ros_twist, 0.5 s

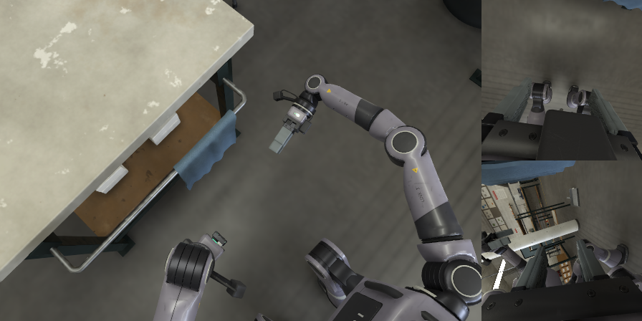R 525 -278 635, -11 95 -29, -1 -30 -95, 48. L 461 67 790, 0 0 -100, 0 -100 0, 94. Camera 428 -18 1521, 16 -18 -97, -74 -67 0

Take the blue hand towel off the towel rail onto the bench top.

right_twist: {linear: {x: 0.072, y: -0.019, z: -0.070}, angular: {x: 0.34, y: 1.27, z: -0.78}}
right_gripper: {position: 0.036}
left_twist: {linear: {x: 0.000, y: 0.000, z: 0.000}, angular: {x: 0.00, y: 0.00, z: 0.00}}
left_gripper: {position: 0.094}
